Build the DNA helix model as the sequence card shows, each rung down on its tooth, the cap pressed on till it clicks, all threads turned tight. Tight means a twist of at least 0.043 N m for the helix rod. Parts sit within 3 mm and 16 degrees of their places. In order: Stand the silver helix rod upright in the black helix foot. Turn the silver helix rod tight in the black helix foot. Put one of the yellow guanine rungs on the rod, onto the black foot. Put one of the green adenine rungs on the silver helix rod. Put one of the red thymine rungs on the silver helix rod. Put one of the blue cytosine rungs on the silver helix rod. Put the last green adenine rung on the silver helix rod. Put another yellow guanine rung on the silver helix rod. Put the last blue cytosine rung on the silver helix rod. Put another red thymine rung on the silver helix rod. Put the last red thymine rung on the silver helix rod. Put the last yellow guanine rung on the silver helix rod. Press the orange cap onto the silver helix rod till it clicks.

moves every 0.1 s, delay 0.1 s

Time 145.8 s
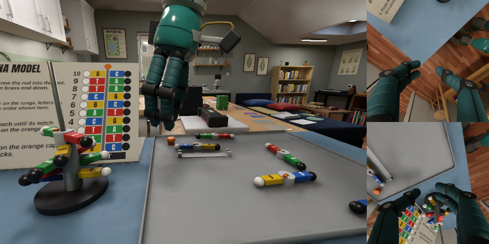C515 R493513314484599501475497403029t500477645i512523647m488523646e571435313 L383479275500600500576500435030t500524645i512477647m488477647e371444205 E476515

R569510511501487498500e561512476
R568511512501487499500e559512470
R568512512501487499500
R568516511501487499500
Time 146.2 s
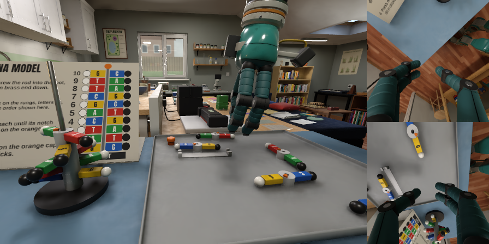C515 R522517320485599499494498400029t500477645i512523647m488523646e598439303 L383479275500600500576500435030t500524645i512477647m488477647e371444205 E476515

R566520511501488499500
R561524511501489499500
R550529509501490499500
R537531507501492499500
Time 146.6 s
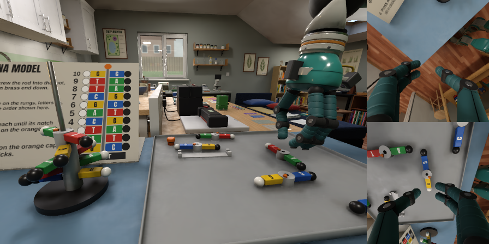C515 R550527325485599498511499401029t500477645i512523647m488523646e617446288 L383480275500600500576500435030t500524645i512477647m488477647e371444205 E476515

R521526504
R509518502
R502509500500499500500
R500503500
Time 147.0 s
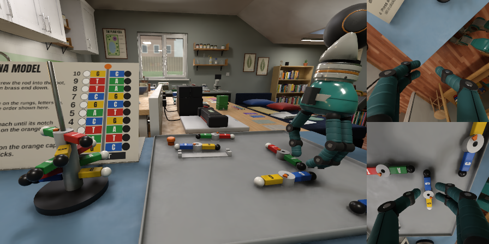C515 R558537326486599498516500401029t500477645i512523647m488523646e620447285 L383480275500600500576500435030t500524645i512477647m488477647e371444205 E476515

hold
R500500500
R500501500t500502501i500498500m500498501
R500504500t500503499i500497499m500498499
R500509500t500501500i500498500m500498500
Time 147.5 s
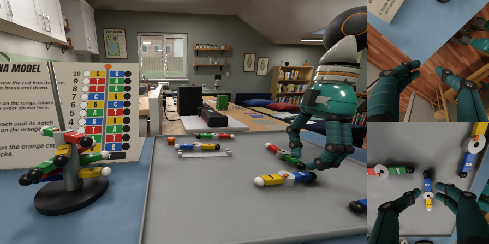C515 R558537326486599497517500401027t500477645i512522647m488522647e619448285 L383480275500600500576500435030t500524645i512477647m488477647e371444205 E476515

R500516500t500504499i500496499m500497499
R500521500500500499500t500499501i500500501m500500501
R499518501t500499501
R500512501
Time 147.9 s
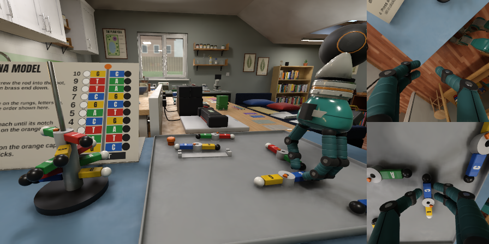C515 R558544326487599497517500401023t500480645i512520647m488520646e618449288 L383480275500600500576500435030t500524645i512477647m488477647e371444205 E476515

R500506500
hold
hold
Rt500505500i500495500m500495500
Ri500494500m500494500
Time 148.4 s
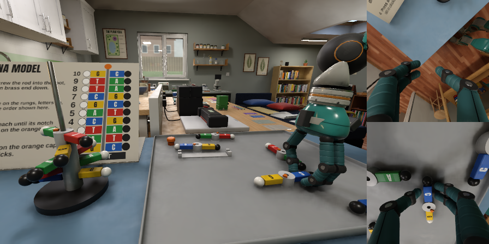C515 R557547326487599497517500401025t500478646i512521647m488521647e617449290 L383480275500600500576500435030t500524645i512477647m488477647e371444205 E476515

Rt500506500i500494500m500494500
Rt500506500i500494500m500494500
Rt500503500i500494500m500494500
Rt500505498i500495498m500496498
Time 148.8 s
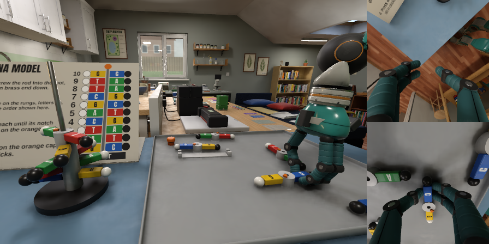C515 R558547326487599497517500401014t500484646i512515648m488515647e617449289 L383480275500600500576500435030t500524645i512477647m488477647e371444205 E476515

Rt500515493i500488495m500489495
R500501500t500524487i500482491m500483491
R500499500t500526486i500481491m500481491
R500494499i500480491m500480491
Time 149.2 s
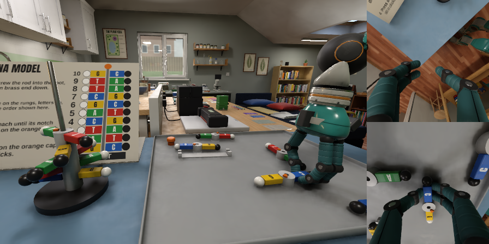C515 R558547326487599497517500401011t500485645i512513647m488514646e617449289 L383480275500600500576500435030t500524645i512477647m488477647e371444205 E476515

R499487500
R495475500
R489463499
R479453497
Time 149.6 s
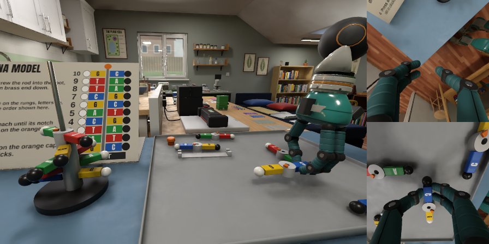C515 R556539326487599498517500401011t500486645i512513647m488514646e618448287 L383480275500600500576500435030t500524645i512477647m488477647e371444205 E476515

R470450496500500500500
R460451495e486488513
R454456494e479485520
R450459494e472485525
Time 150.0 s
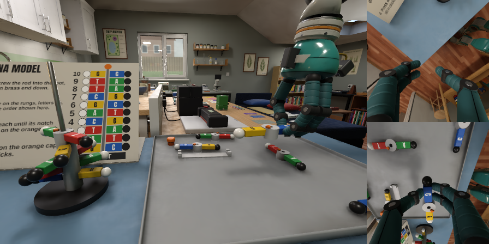C515 R542518324487599498517500401011t500486645i512513647m488514646e616445289 L383480275500600500576500435030t500524645i512477647m488477647e371444205 E476515

R447463494e466483527
R444467493500500501500e461481526
R443469493e457480524
R442472492e453481522
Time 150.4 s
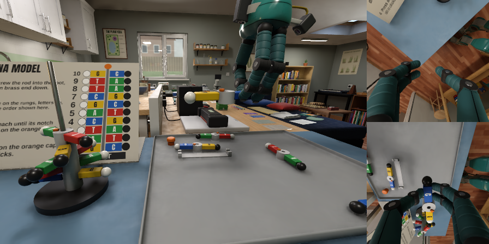C515 R519502321487599498517500401011t500486645i512513647m488514646e601437300 L383480275500600500576500435030t500524645i512477647m488477647e371444205 E476515

R441472493e448481519
R440475492e445483516
R440476492e445484511
R439480492e443486507
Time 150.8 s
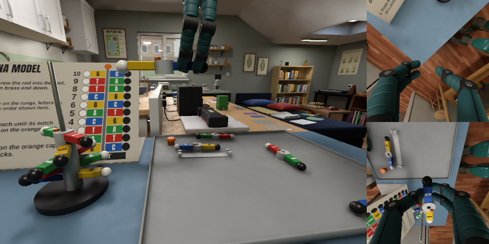C515 R494491317487599498517500401011t500486645i512513647m488514646e579429308 L383480275500600500576500435030t500524645i512477647m488477647e371444205 E476515

R441484493
R447489494
R456494494
R470498496
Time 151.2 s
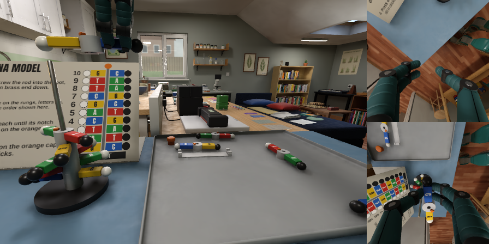C515 R470484314487599498517500401011t500486645i512513647m488514646e555424310 L383479275500600500576500435030t500524645i512477647m488477647e371444206 E476515

R482501498
R492501499
hold
hold
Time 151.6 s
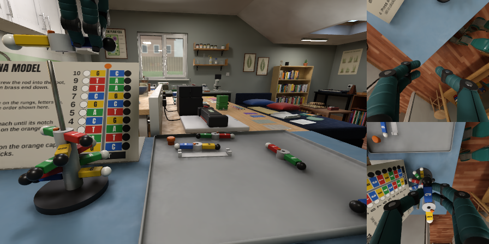C515 R463484313487599498517500401011t500486645i512513647m488514646e545425310 L383479275500600500576500435030t500524645i512477647m488477647e371444206 E476515

R501500500500500501500
hold
R500500501
hold
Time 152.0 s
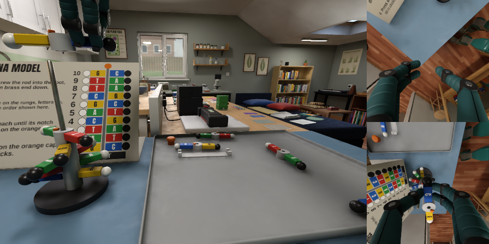C515 R463484313486599498517500401011t500486645i512513647m488514646e546425310 L383479275500600500576500435030t500524645i512477647m488477647e371444206 E476515

R499500501
R492500505500500499500
R484501509499500499500
R479502513498499499500
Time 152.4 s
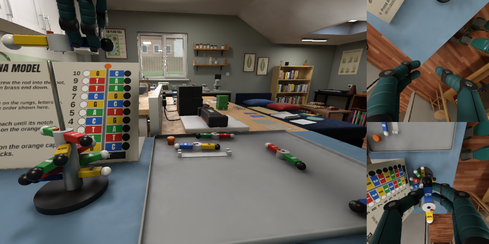C515 R460484314487599498517500401011t500486645i512513647m488514646e544425310 L383479275500600500576500435030t500524645i512477647m488477647e371444206 E476515

R478501514498499499500
R482501511499500499500
R488501507
R494503504500500500500
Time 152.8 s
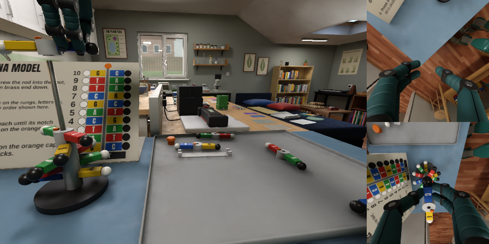C515 R452485319488599495518497402011t500486645i512513647m488514646e534428309 L383479275500600500576500435030t500524645i512477647m488477647e371444205 E476515

R498506502
R500509500
R500511500
R500508500
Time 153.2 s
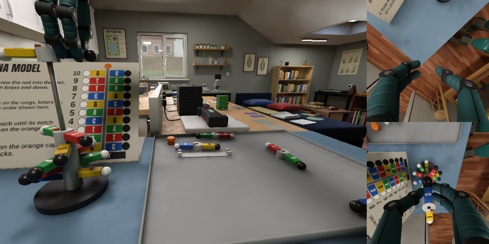C515 R451488320488599495518497402011t500486645i512513647m488514646e532430310 L383479275500600500576500435030t500524645i512477647m488477647e371444205 E476515

hold
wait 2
R501501500
R500505500
R500514500
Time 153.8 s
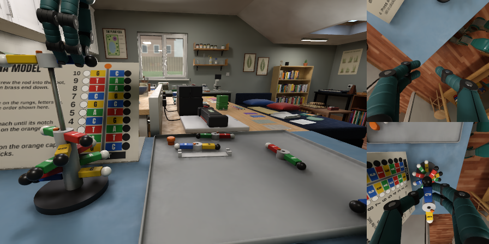C515 R451490319488599495518497402011t500486645i512513647m488514646e532431310 L383479275500600500576500435030t500524645i512477647m488477647e371444206 E476515

R500523500
R501531500
R500538500
R500539501
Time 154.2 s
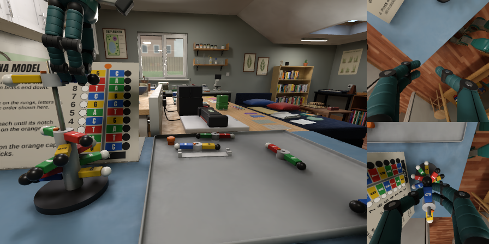C515 R451499319488599495518497402011t500486645i512513647m488514646e532435312 L383479275500600500576500435030t500524645i512477647m488477647e371444206 E476515

R500535500
R500526500
R501517500
R500508500
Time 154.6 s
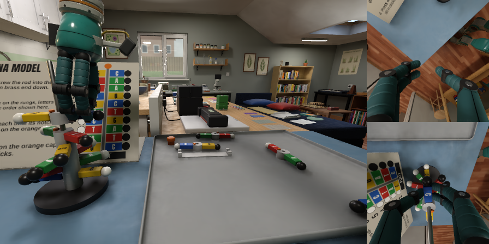C515 R451513319488599495518497402011t500486645i512513647m488514646e531441314 L383479275500600500576500435030t500524645i512477647m488477647e371444206 E476515

R500503500
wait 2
Rt500520490i500484493m500484493
R500499500t500508497i500494498m500494498
R500498500t500499500i500501500m500501500
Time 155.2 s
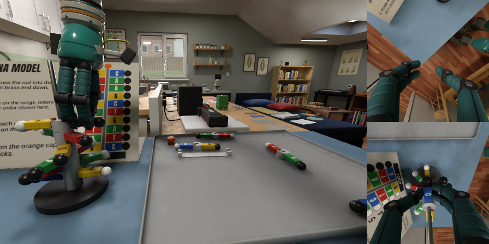C515 R451516319488599495518497402011t500486645i512514647m488514646e531442315 L383479275500600500576500435030t500524645i512477647m488477647e371444205 E476515

Rt500498500i500502500m500502500
R500498500t500497500i500503500m500503500
R501498501t500496500i500504500m500504500
R505495501t500492500i500508500m500507500
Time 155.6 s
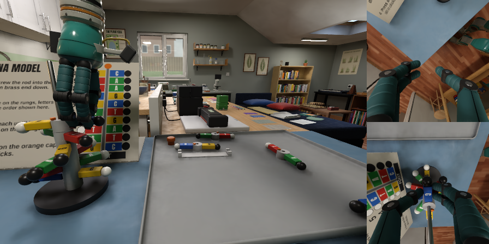C515 R451515319488599495518497402017t500482645i512516647m488517647e531442315 L383479275500600500576500435030t500524645i512477647m488477647e371444206 E476515

R510492502t500494500i500506500
R520488507
R531487513
R542489522500501500500
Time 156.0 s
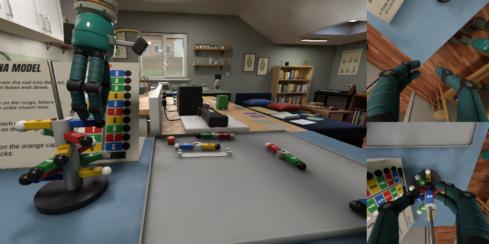C515 R458511322488599495518497402030t500476645i512523647m488523647e536440315 L383479275500600500576500435030t500524645i512477647m488477647e371444206 E476515

R549494529
R552501534500501500500
R551507537501501500500e541505501
R550512539501502500500e536505499
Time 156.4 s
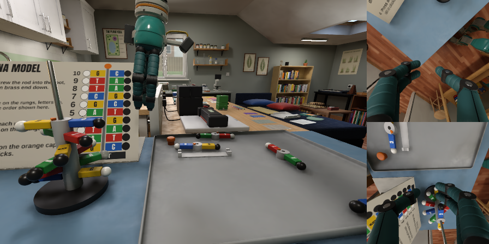C515 R478509335487599495516498401030t500476645i512523647m488523647e555440317 L383479275500600500576500435030t500524645i512477647m488477647e371444205 E476515

R548515539
R547520538501501500500
R546523539501502500500
R543527537
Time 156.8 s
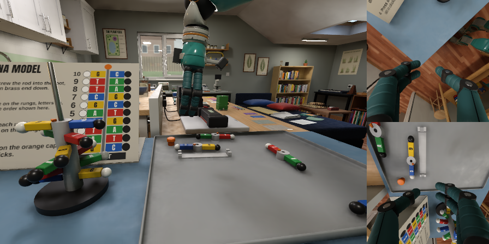C515 R498517352487599497514499401030t500476645i512523647m488523647e569444317 L383480275500600500576500435030t500524645i512477647m488477647e371444205 E476515

R539531533501501500500
R530534524
R520533516
R510525508
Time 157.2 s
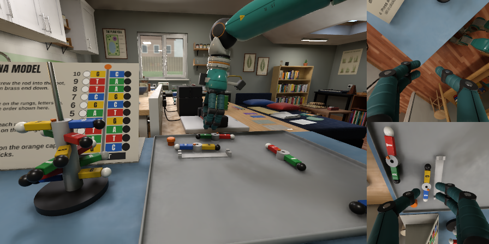C515 R513531365486599497513499401030t500476645i512523647m488523647e575452318 L383480275500600500576500435030t500524645i512477647m488477647e371444205 E476515

R503516503
R500507501501501500500
R500503500
hold
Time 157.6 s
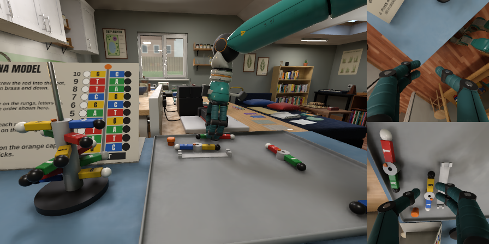C515 R515537366486599498512500401030t500476645i512523647m488523647e575457318 L383480275500600500576500435030t500524645i512477647m488477647e371444205 E476515

hold
R499503498500504500500t500501500i500497499m500498499
R499508496500507500500t500505498i500494498m500495498
R499517495500508500500t500501499i500497499m500498499
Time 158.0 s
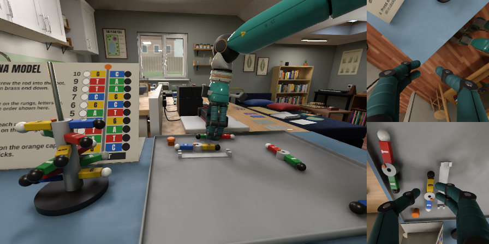C515 R515538366486599499508500400029t500476645i512522647m488522646e576457318 L383480275500600500576500435030t500524645i512477647m488477647e371444205 E476515

R499522496500507500500t500505499i500496499m500496499e497505502
R499520498t500508498i500494498m500494499
R499513499500501500500t500510497i500493498m500493498
R500506500t500497501i500503501m500502501
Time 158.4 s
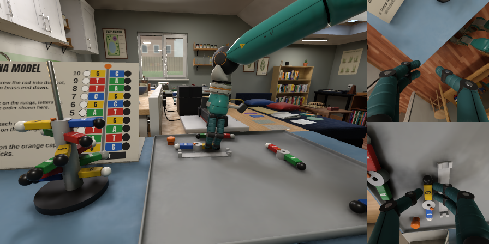C515 R514546365486599500500500400016t500483643i512516645m488517645e575458319 L383480275500600500576500435030t500524645i512477647m488477647e371444206 E476515

Rt500493503i500506502
Rt500492503i500506502m500506502
Rt500497501i500503501m500503501
R500500500t500504500i500497500m500497500
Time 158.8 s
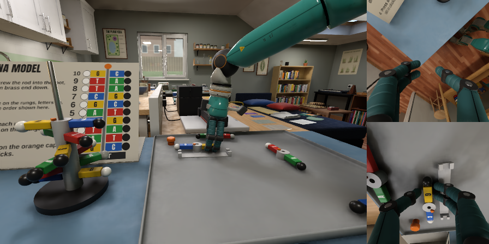C515 R514547365486599500500500400025t500478646i512520646m488520646e575459319 L383479275500600500576500435030t500524645i512477647m488477647e371444205 E476515

Ri500495500
Rt500505500m500495500
Rt500505500i500495500m500496500
Rt500505500i500495500m500496500
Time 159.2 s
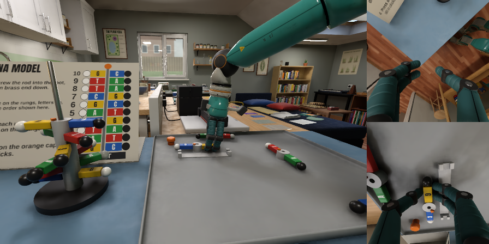C515 R514547364486599500500500400017t500482645i512516646m488517646e575459319 L383479275500600500576500435030t500524645i512477647m488477647e371444205 E476515

Rt500502500i500495500m500496500
R500499500t500505498i500497499m500497499
R500494500t500514493i500490495m500490496
R499486500t500523488i500484492m500484493
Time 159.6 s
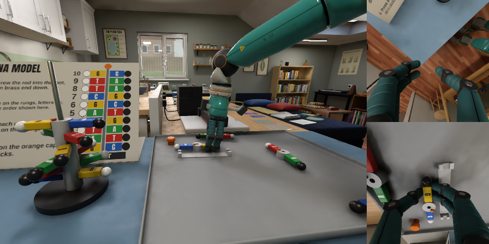C515 R514546364486599500500500400013t500484646i512514647m488515647e575459319 L383479275500600500576500435030t500524645i512477647m488477647e371444205 E476515

R497472498500499500500t500525487i500481491m500482491
R494460495500496500500m500481492
R487448491500492500500
R480442487499489500500
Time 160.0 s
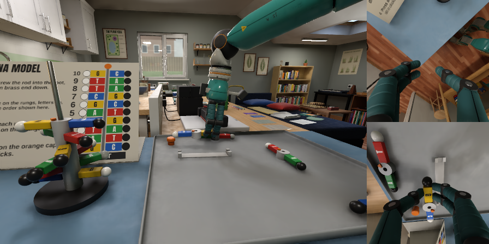C515 R513533363486599500504500400011t500486644i512514646m488514646e576454318 L383479275500600500576500435030t500524645i512477647m488477647e371444205 E476515

R473442482499485500500t500523489
R468447478500481500500e484475497
R463450474500478500500
R461455472500477500500
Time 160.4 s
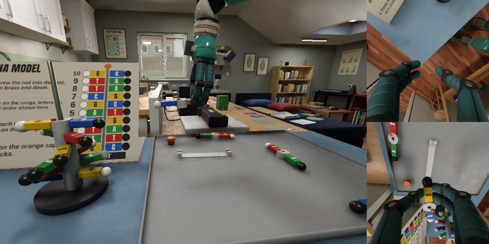C515 R501508355487599497528501404011t500486645i512514646m488514646e572444316 L383479275500600500576500435030t500524645i512477647m488477647e371444205 E476515

R457459471499477500500
R454461469499477500500
R452467467500480500500
R451473466500483500500
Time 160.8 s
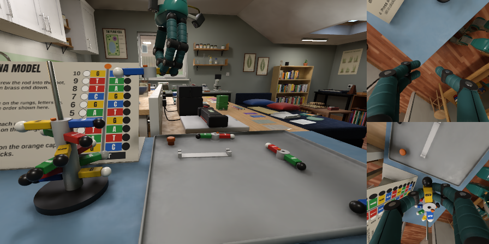C515 R482491341489599492559500419011t500486645i512514646m488514646e560436316 L383479275500600500576500435030t500524645i512477647m488477647e371444205 E476515

R455482468500487500500
R463491473500492500500
R474497481500496500500
R484500489e488497496
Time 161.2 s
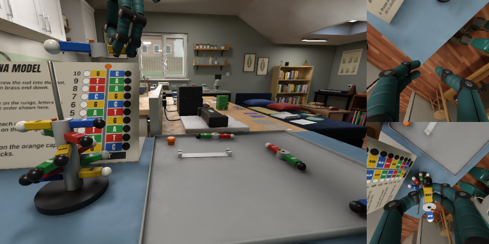C515 R465484328491599490572500430011t500486645i512514646m488514646e544433314 L383480275500600500576500435030t500524645i512477647m488477647e371444206 E476515

R493501496500500501500e494497498
R498500499
hold
hold
R491501500499500500500
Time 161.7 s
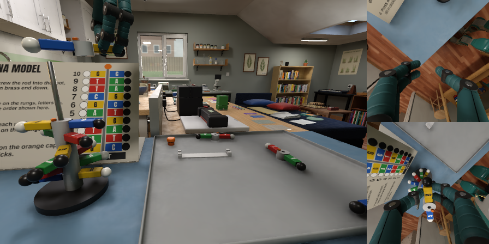C515 R462485326491599490572500431011t500486645i512514646m488514646e540432313 L383480275500600500576500435030t500524645i512477647m488477647e371444205 E476515

R481501499498501500500
R474502498497501499500
R473501498497501499500
R478501498
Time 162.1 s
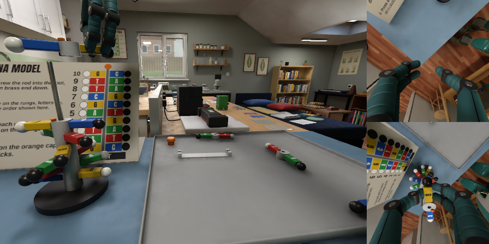C515 R455485325491599487571498430011t500486645i512514646m488514646e532434311 L383480275500600500576500435030t500524645i512477647m488477647e371444205 E476515

R486501499499501500500
R494503500
R498506500
R500509501
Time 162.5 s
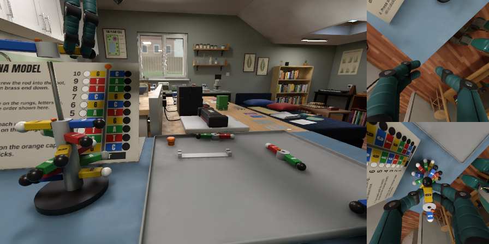C515 R448486325492599485571496429011t500486645i512514646m488514646e524436309 L383480275500600500576500435030t500524645i512477647m488477647e371444205 E476515

R500511501
R501508500
hold
hold
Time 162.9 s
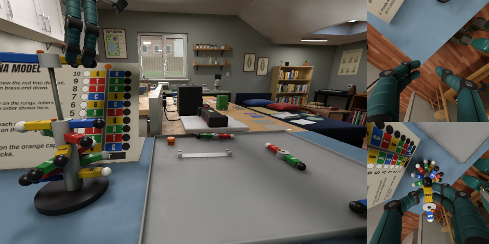C515 R448490325491599485571496429011t500486645i512514646m488514646e525438310 L383480275500600500576500435030t500524645i512477647m488477647e371444205 E476515

hold
R500502500
R500505500
R500511500
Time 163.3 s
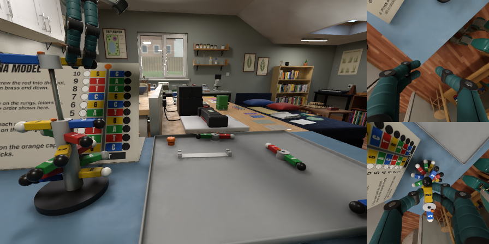C515 R448490325491599485571496429011t500486645i512514646m488514646e525438310 L383480275500600500576500435030t500524645i512477647m488477647e371444205 E476515

R500517500
R500525500
R500531500
R500532500
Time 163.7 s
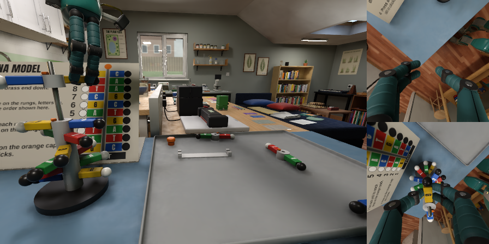C515 R448499325491599485571496429011t500486645i512514646m488514646e526441312 L383480275500600500576500435030t500524645i512477647m488477647e371444205 E476515

R500528500
R500521500
R500514500
R500507500
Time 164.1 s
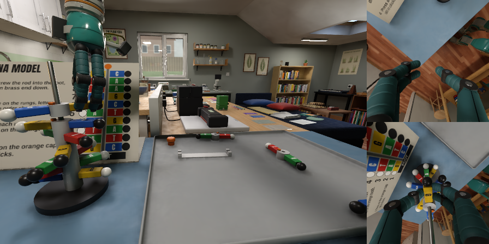C515 R448510325491599485571496429011t500486645i512514646m488514646e526447314 L383480275500600500576500435030t500524645i512477647m488477647e371444205 E476515

R500503500
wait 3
R500499500t500512495i500490497m500491497
Rt500501500i500499500m500499500
R500498500t500499500i500501500m500501500
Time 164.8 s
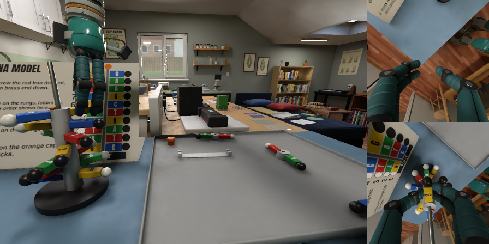C515 R448511325491599485571496429011t500486645i512514646m488515646e526447314 L383480275500600500576500435030t500524645i512477647m488477647e371444205 E476515

R500498500t500497500i500503500m500503500
R500498500t500497499i500504499m500504499
R501498501t500493500i500507500m500507500
R504495503m500505500
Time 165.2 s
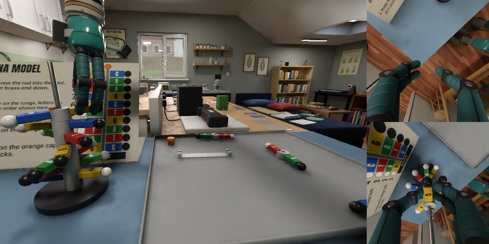C515 R448510325491599485571496429017t500483645i512517646m488518647e526447314 L383480275500600500576500435030t500524645i512477647m488477647e371444205 E476515

R510492506500502500500
R522489511500507500500
R536487515500513500500t500499500m500501500
R551490516501522500500t500499500
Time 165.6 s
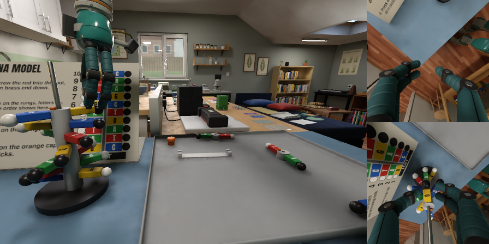C515 R453507328491599486567496426028t500477645i512522647m488522647e531445315 L383480275500600500576500435030t500524645i512477647m488477647e371444205 E476515

R561495515501529500500
R566501512500534500500
R567505509500536500500e566488492
R567508507500537499500
